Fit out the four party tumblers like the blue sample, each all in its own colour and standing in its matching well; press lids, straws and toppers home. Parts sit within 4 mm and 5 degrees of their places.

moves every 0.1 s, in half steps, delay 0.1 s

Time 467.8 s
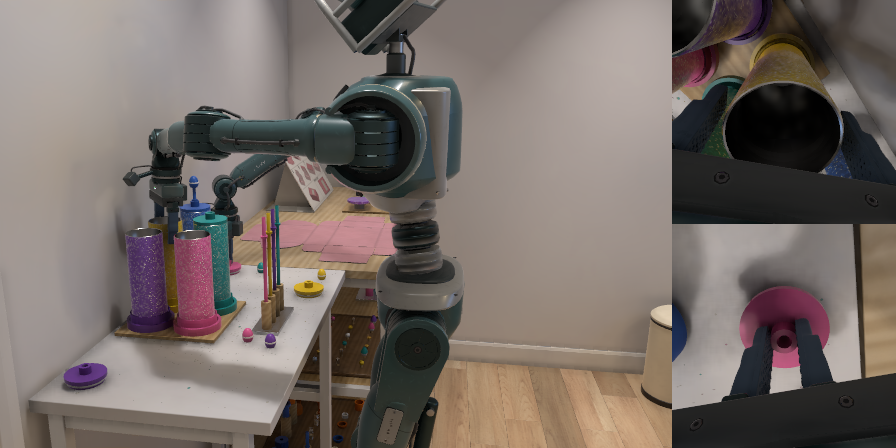C515 R427644679500600500516500599021e490549695 L406605610494600497449500586092e446538547

R501456497 L500464500
R503424493 L502434499
R507400489 L503412493500502500460
R514388477 L501414476500504500460
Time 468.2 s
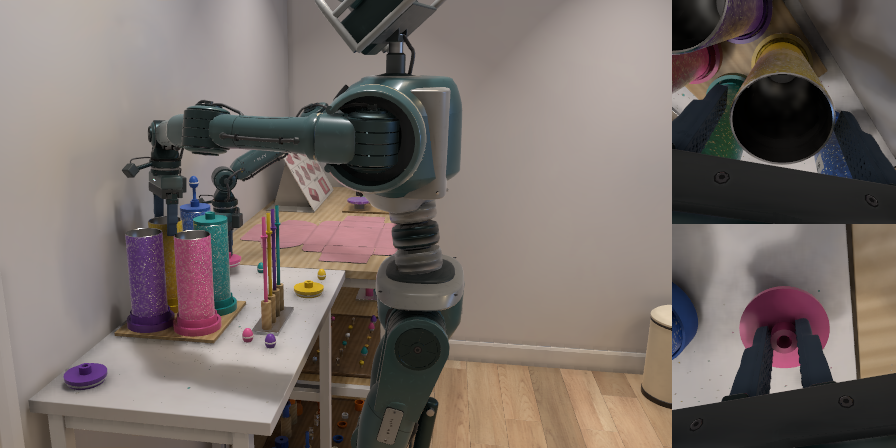C515 R427636678500600500516500599021e492545697 L406598610494600496449500586092e446534546

R521390466 L499436451501508497460
R527396452499500498500 L499464420501510497460
R536404441e521454510 L497486398501510497467
R542416428 L498506388501510497500
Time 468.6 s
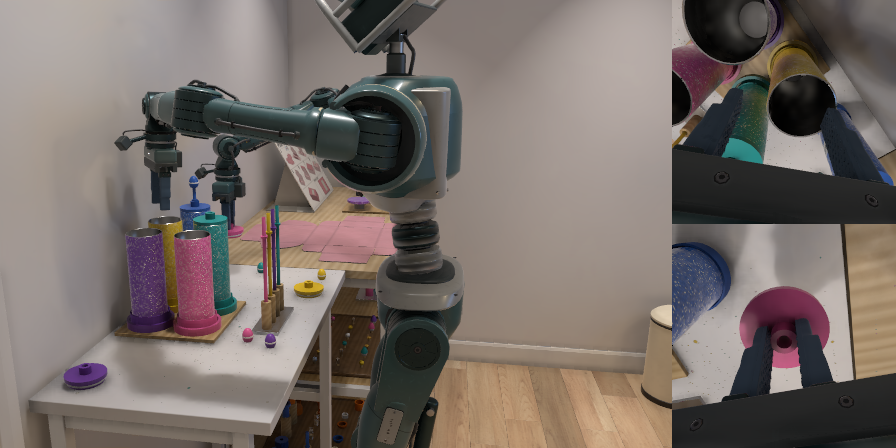C515 R431613672499600500516500599021e498535701 L406584601494600497453500588064e444526535

R548428420 L498516388501512497500
R551442413 L494522390501512497500
R553450407 L487522390501512497500
R547456402 L482522390499512498500
